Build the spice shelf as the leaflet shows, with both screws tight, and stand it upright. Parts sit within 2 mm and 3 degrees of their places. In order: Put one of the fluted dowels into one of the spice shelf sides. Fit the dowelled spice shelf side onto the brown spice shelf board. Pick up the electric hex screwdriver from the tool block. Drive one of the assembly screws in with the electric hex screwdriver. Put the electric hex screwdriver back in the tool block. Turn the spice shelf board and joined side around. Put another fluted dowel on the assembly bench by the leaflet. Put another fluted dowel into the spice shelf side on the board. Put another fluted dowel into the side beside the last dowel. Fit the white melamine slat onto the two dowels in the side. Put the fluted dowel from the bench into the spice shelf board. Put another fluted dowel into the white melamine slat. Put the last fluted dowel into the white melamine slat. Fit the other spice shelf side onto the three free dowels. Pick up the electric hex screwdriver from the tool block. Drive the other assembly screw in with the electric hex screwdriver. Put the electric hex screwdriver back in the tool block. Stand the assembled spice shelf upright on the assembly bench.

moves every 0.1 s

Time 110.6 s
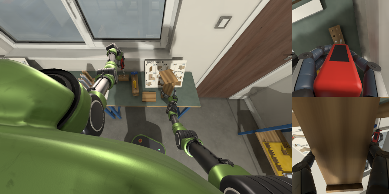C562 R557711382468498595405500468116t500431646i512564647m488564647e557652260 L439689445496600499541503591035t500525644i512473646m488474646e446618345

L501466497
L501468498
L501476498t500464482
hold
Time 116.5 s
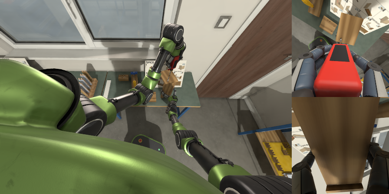C562 R556711382468498595405500468116t500431646i512564647m488564647e557652261 L548629381497600500590503544035t500525644i512473646m488474646e496630322

L500511499
L500511499
L500511498
L500511498
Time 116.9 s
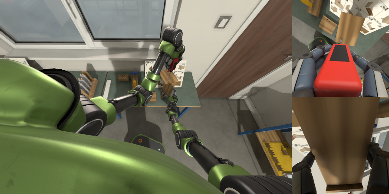C562 R556711382468498595405500468116t500431646i512564647m488564647e557652261 L548633381497600500590503544035t500525644i512473646m488474646e495632321

L500510498
L500508499
L500509499
L499509500
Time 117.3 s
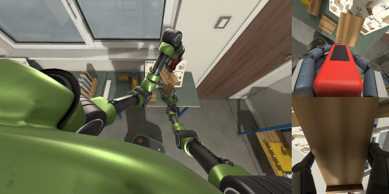C562 R557711383468498595405500468116t500431646i512564647m488564647e557652262 L549634381498600501590502544035t500525644i512473646m488474646e495633320

L499510500
hold
Rt500538504i500457501m500457501 L499510500
L499510499t500462480i500532488m500532488
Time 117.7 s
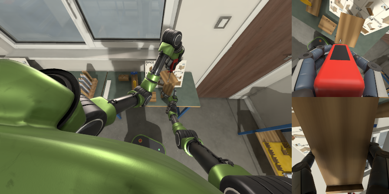C562 R557711383468498595405500468116t500431646i512564647m488564647e557652262 L549634382497600501590502544035t500526644i512473646m488474646e495633321

hold
L499510499
L499510499
L499510499
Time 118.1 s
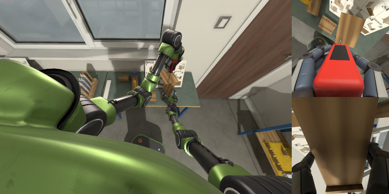C562 R557711383468498595405500468116t500430646i512564647m488564647e557652262 L549635382497600501589502545035t500525644i512472646m488474646e495633320

L500510499
L500510499
L500510499
L499510498
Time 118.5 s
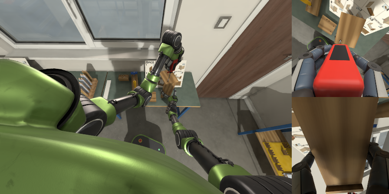C562 R557711383468498595405500468116t500430646i512564647m488564647e557652262 L549636382497600501589502545035t500525644i512472646m488474646e495634320

L499510498
L499510498
L499510499
L499510499
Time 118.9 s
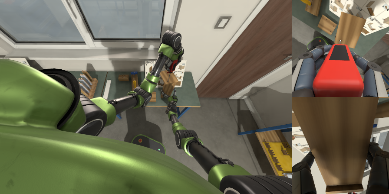C562 R557711383468498595405500468116t500430646i512564647m488564647e557652262 L549636382497600501589502545035t500525644i512472646m488474646e494634320

L499510499
L499510499
L499511499
L499511498
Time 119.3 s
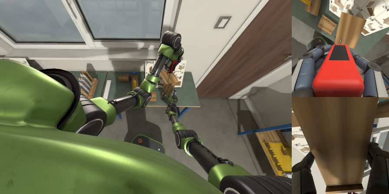C562 R557711383468498595405500468116t500430646i512564647m488564647e557652262 L549637382498600501589502545035t500525644i512472646m488474646e494634320

L499511498
L500511498
L500511498
L500511498
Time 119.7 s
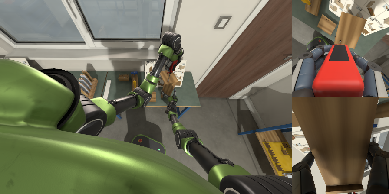C562 R557711383468498595405500468116t500430645i512564647m488564647e557652262 L549637382498600501589502546035t500525644i512472646m488474646e494635319

L499511499
L499511499
L499512499
hold
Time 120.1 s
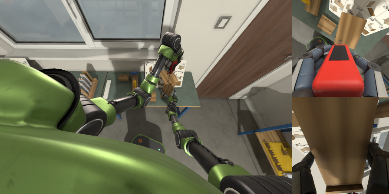C562 R557711383469498595405500469116t500430645i512563647m488564647e557652262 L549638382498600501589502546035t500525644i512472646m488474646e494635319

L499512498
L499512498
L499512498
L499512498
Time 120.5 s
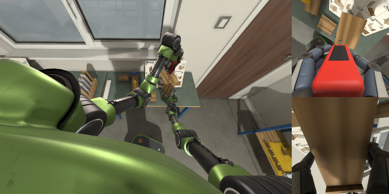C562 R557711383469498595405500469116t500430645i512563647m488564647e557652262 L549638382498600501589501546035t500525644i512471646m488474646e494635319

L499512499
L499513499
hold
L499513499
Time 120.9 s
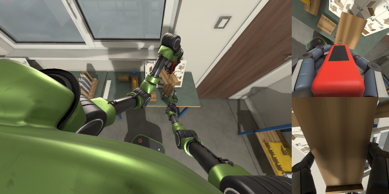C562 R557711383469498595405500469116t500430645i512563647m488564647e557652262 L549639382498600501589501546035t500525644i512471646m488474646e494635319

L499513498
L499513498
L499514498
hold
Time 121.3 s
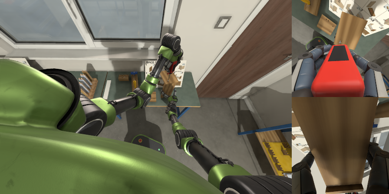C562 R557711383469498595405500469116t500430645i512563647m488563647e557652263 L549639382498600501589501546035t500525644i512471646m488474646e494635319

L499514498
hold
L499515498
L499515498
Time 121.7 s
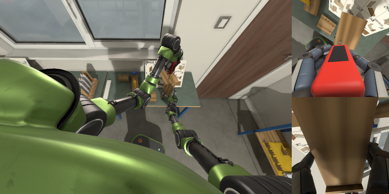C562 R557711383469498595405500469116t500430645i512563647m488563647e557652263 L549639382498600502589501546036t500525644i512471646m488474646e494636319

L499515498
L499515498
L499515498
L499516498
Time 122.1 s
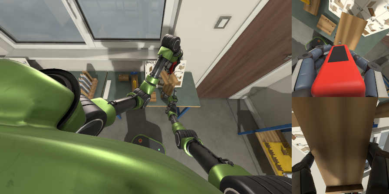C562 R557711383469498595405500469116t500430645i512563647m488563647e557652263 L549640382498600502588501547036t500525644i512471646m488475646e493636319

hold
hold
Rt500540505i500459501m500459501
hold
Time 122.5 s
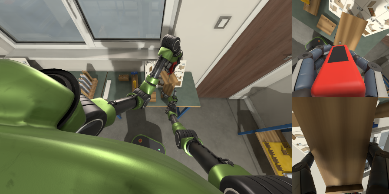C562 R557711383470498595405500470116t500430645i512563648m488563647e557652263 L549640382498600502589501547036t500525644i512471646m488475646e493636319

hold
hold
hold
L499514497
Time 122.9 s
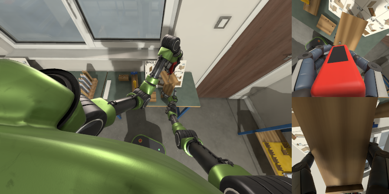C562 R557711383470498595405500470116t500430645i512563648m488563647e557652262 L549641382498600502589501547036t500525644i512471646m488475646e493636318

hold
L498514498
L498515498
hold
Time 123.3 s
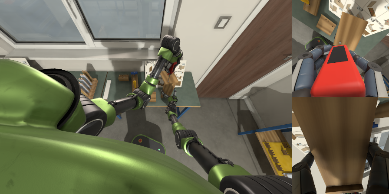C562 R557711383470498595405500470116t500430645i512563648m488563648e557652263 L549641382498600502588501547036t500525644i512471646m488475646e493636318

hold
hold
hold
hold
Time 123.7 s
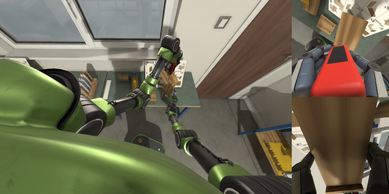C562 R557711383470498595405500470116t500430645i512563648m488563648e557651263 L549641382498600502588501547036t500526644i512471646m488475646e493636318

hold
hold
L499513498
hold
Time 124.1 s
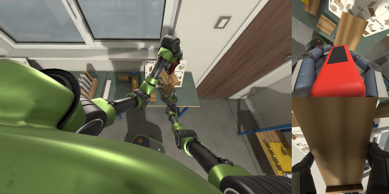C562 R557711383470498595405500470116t500430645i512563648m488563648e557652263 L549641382498600502588501547036t500526644i512471646m488475646e493636318

hold
hold
hold
L499509498
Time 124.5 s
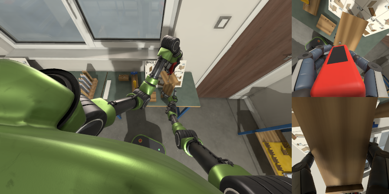C562 R557711383470498595405500470116t500430645i512563648m488563648e557652262 L549641382498600502589501547036t500526644i512471646m488475646e493636318

L499505498
L499501498
Rt500541505m500460501 L499498498
L499495498
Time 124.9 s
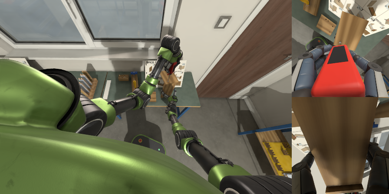C562 R557711382470498595405500470116t500430645i512563648m488564647e556652261 L548641382498600501589501546036t500526644i512471646m488475646e493636318

L499491498
L499486497
L499479497
L499472498
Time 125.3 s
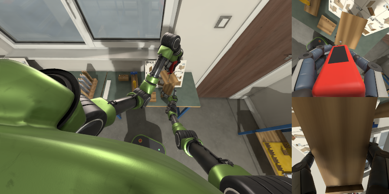C562 R557711382469498595405500469116t500430645i512563648m488563648e556652260 L548637381498600501590502545036t500526644i512472647m488475646e493635317

L499474498
L499481499499501501500
hold
hold
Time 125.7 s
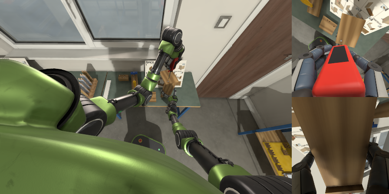C562 R557711382468498595405500468116t500430645i512563648m488563648e556652261 L548632381497600500590503544036t500526644i512472647m488475646e495632321

hold
hold
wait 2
L502505496504500500500
L503511493508500499500
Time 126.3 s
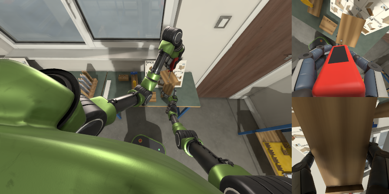C562 R557711382468498595405500468116t500430645i512563648m488563648e556652261 L548632381497600501590503544036t500526644i512472647m488475646e495632320

L504516493508500500500
L503515494
L501511497503500500500
hold
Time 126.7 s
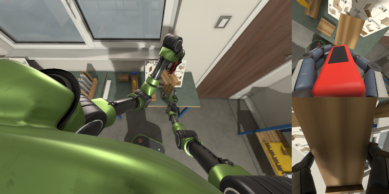C562 R557711382468498595405500468116t500430645i512563648m488563648e556652261 L549637380497600507590500544036t500526644i512472647m488475646e494637316

hold
hold
hold
L499500498
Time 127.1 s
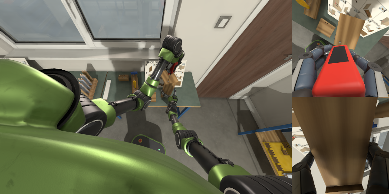C562 R557711382468498595405500468116t500430645i512563648m488563648e556652261 L549638380497600508590499544036t500526644i512472647m488475646e493637315

L499501498
L498503499
L499504499
L499504499
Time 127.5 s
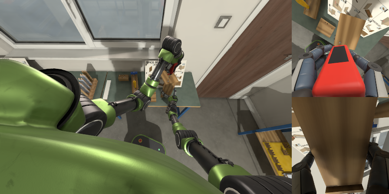C562 R557711382468498595405500468116t500430645i512563648m488563648e556652261 L549639380497600508590499544036t500526644i512472647m488475646e493638315

Rt500542505i500460501 L499504499
L499503499
L499502499
L500502499
L500503499
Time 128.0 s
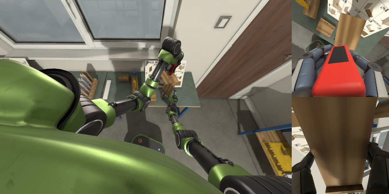C562 R557711383468498595405500468116t500430645i512563648m488563648e557652261 L549640380497600508590499544035t500526644i512472647m488475646e492638314

hold
L499504499
hold
hold
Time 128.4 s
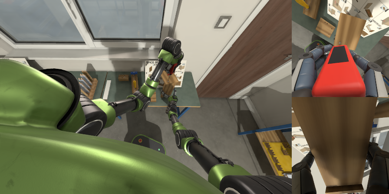C562 R557711383468498595405500468116t500430645i512563648m488563648e557651262 L549640380497600508590499544035t500526644i512472647m488475646e493638315

hold
hold
hold
hold
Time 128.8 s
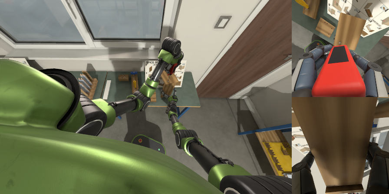C562 R557711383468498595405500468116t500430645i512563648m488563648e557651262 L549640380497600508590499544035t500526644i512472647m488475646e492638315

L500504499
L500504499
L500503499
hold
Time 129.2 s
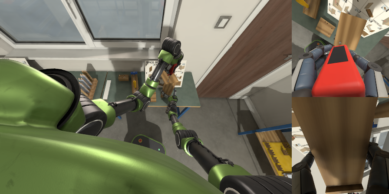C562 R557711383468498595405500468116t500430645i512563648m488563648e557652261 L549641380497600508590499544036t500526644i512472647m488475646e492638314

L500504498
L500504499
hold
L500505499
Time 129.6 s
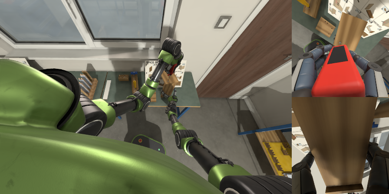C562 R557711383470498595405500470116t500430645i512563648m488563648e556651262 L549641380497600508589499546036t500526644i512472647m488475646e493639314

hold
L500506499
hold
Rt500543505i500461501m500461501 L500507499
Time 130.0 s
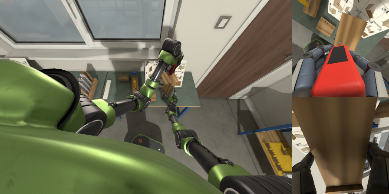C562 R557711383470498595405500470116t500430645i512563648m488563648e556651262 L549641380497600508589499547036t500526644i512472647m488475646e493639314

hold
L500507499
hold
L500507499
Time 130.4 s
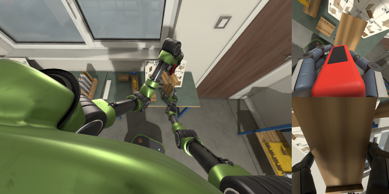C562 R557711383470498595405500470116t500430645i512563648m488563648e556651262 L549641380497600508588499547036t500526644i512472647m488475646e493639314

hold
hold
hold
hold
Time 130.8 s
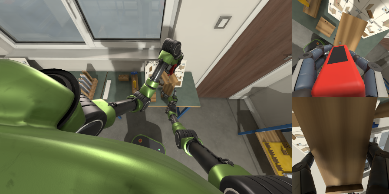C562 R557711383470498595405500470116t500430645i512563648m488563648e556651262 L549642380497600508588499547036t500526644i512472647m488475646e493639314

hold
hold
hold
L500506498
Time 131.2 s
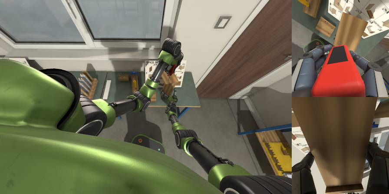C562 R557711383470498595405500470116t500430645i512563648m488563648e556651262 L549642380497600508588499547036t500526644i512472647m488475646e493639314

hold
L500506499
L500507499
hold
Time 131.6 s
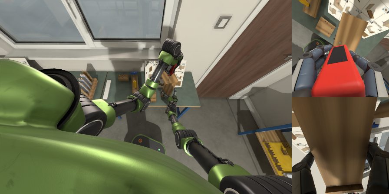C562 R557711383470498595405500470116t500430645i512563648m488563648e556651262 L549642380497600508588499547036t500526644i512472647m488475646e492639314

L500507499
hold
L500508498
hold
hold
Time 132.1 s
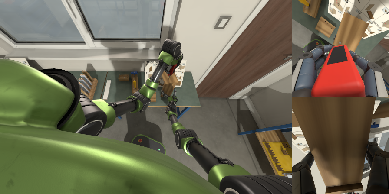C562 R557711383471498596404500471116t500430645i512563648m488563648e556651262 L549642381497600509588499547036t500526644i512472647m488475646e492639314

Rt500544505
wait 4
L500509499
hold
hold
L500509498
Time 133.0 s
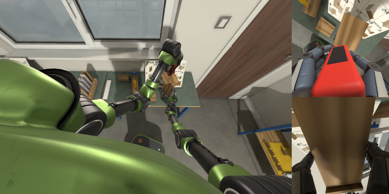C562 R557711383471498596404500471116t500430645i512563648m488563648e556651262 L549642381497600509588499547036t500526644i512472646m488475646e492639314

hold
hold
hold
L500505498
L500501498
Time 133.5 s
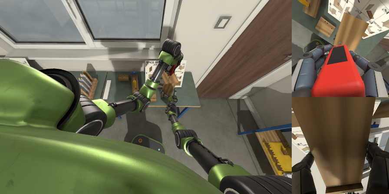C562 R557711383471498596404500471116t500430645i512563648m488563648e556651262 L549642381497600509588499547036t500526644i512472647m488476646e492639314

L500497499
L500493499
L500488498
L500482498
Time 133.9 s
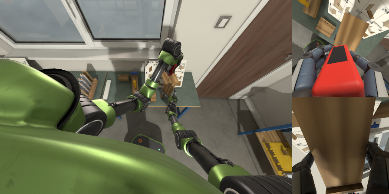C562 R557711382471498596404500471116t500431646i512563648m488564648e556652261 L549642380497600508588499547036t500526644i512472647m488476646e492639313

L500473498
L500466498
L500468498
hold
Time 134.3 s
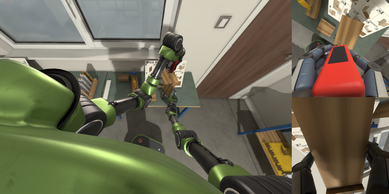C562 R557711382469498595405499469116t500431646i512564648m488564647e556652261 L549633380497600509590499544036t500526644i512472647m488475646e494636316

hold
L500498499499501500500
L499498499
hold
